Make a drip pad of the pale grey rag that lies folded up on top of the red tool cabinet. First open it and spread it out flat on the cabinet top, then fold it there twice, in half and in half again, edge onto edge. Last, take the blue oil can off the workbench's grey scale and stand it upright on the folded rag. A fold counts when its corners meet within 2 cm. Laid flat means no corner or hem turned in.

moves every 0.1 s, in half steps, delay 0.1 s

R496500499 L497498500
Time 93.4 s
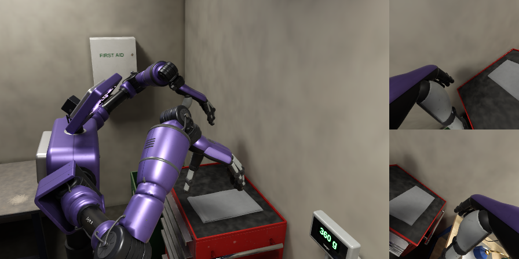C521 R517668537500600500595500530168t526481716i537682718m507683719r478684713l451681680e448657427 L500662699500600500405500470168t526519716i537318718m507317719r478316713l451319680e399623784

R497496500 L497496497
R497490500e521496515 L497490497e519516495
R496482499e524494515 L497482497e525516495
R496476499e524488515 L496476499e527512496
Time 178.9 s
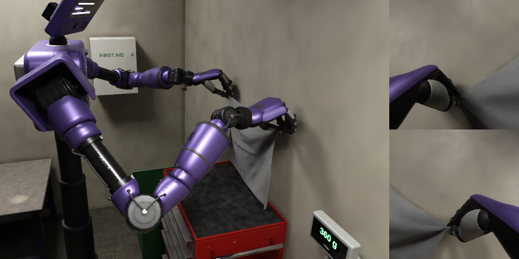C521 R595628591563570533562429533000t525577716i539593721m507588718r478588713l452592691e455660475 L550630737569571509429570491000t526425718i539404721m507413719r478412713l452408691e375624800

hold
hold
hold
hold
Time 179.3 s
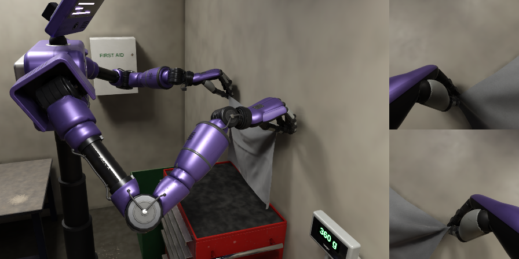C521 R595628591563570533562429533000t525577716i539593721m507588718r478588713l452592691e455660475 L550630737569571509429570491000t526425718i539404721m507413719r478412713l452408691e375624800

hold
hold
hold
hold
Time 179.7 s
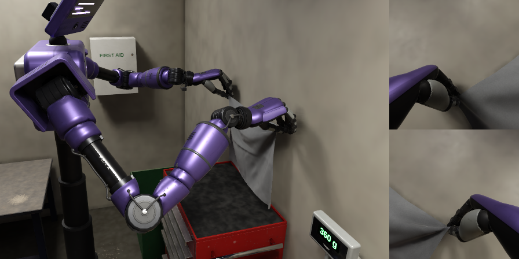C521 R595628591563570533562429533000t525577716i539593721m507588718r478588713l452592691e455660475 L550630737569571509429570491000t526425718i539404721m507413719r478412713l452408691e375624800

hold
hold
hold
hold
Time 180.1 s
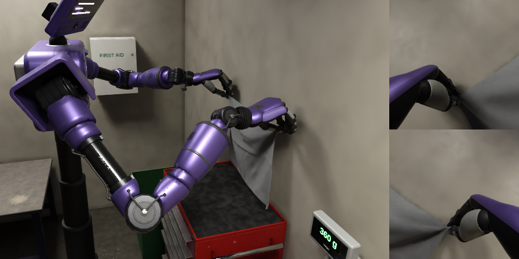C521 R595628591563570533562429533000t525577716i539593721m507588718r478588713l452592691e455660475 L550630737569571509429570491000t526425718i539404721m507413719r478412713l452408691e375624800

hold
hold
hold
hold
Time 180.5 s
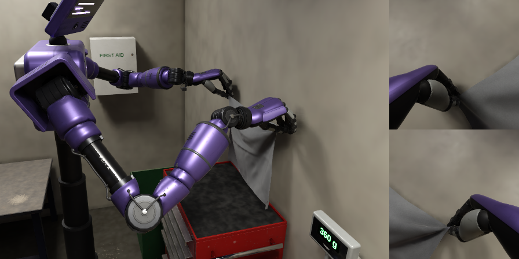C521 R595628591563570533562429533000t525577716i539593721m507588718r478588713l452592691e455660475 L550630737569571509429570491000t526425718i539404721m507413719r478412713l452408691e375624800

hold
hold
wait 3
R503496500 L496496499
R510496501500502500500 L496492499
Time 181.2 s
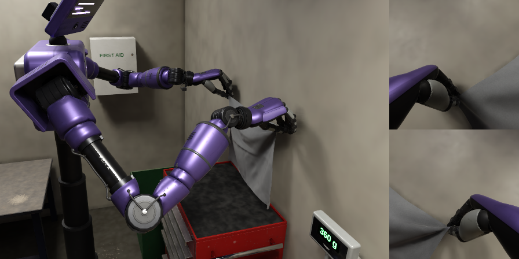C521 R596628591563570533562429533000t525577716i539593721m507588718r478588713l452592691e455660476 L549629737569571509429570491000t526425718i539404721m507413719r478412713l452408691e375624800

R513494500 L496492499
R513494500 L496492499
R511494499 L494492498
R508498499 L493494499
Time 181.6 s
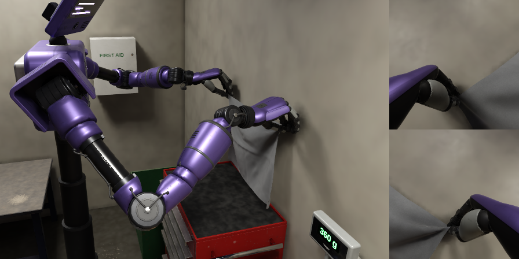C521 R599627592563571532563429533000t525577716i539593721m507588718r478588713l452592691e457658477 L549628737569571509429570491000t526425718i539404721m507413719r478412713l452408691e375623801

R501514498 L493508499
R495530496500502500500 L493524499
R491540495 L494534498e512520486
R490540494 L493538496e509520486
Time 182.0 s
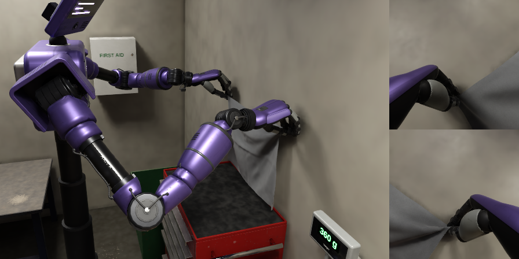C521 R599633591563571532563430533000t525577716i539593721m507588718r478588713l452592691e455661477 L548633737569572509429570491000t526425718i539404721m507413719r478412713l452408691e374625800

R472546490 L480542493e500526487
R453552484 L463548488e491532489
R445554482 L450556484e485536490
R445554482 L449556483e481536489
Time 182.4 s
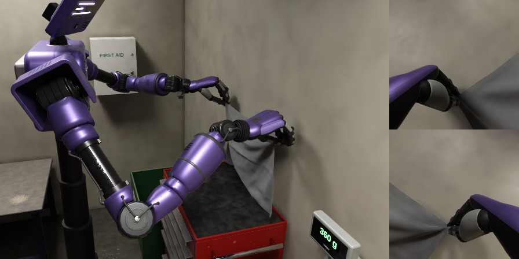C521 R592644588564570532562429532000t525577716i539593721m507588718r478588713l452592691e444668474 L542643734570571509430570491000t526425718i539404721m507413719r478412713l452408691e368631801

R442560482 L447562482e481534489
R441564480496500505500 L444566479499498504500e479532490
R434568479 L437568478e478530492
R430564478498500506500 L434566479500500506500
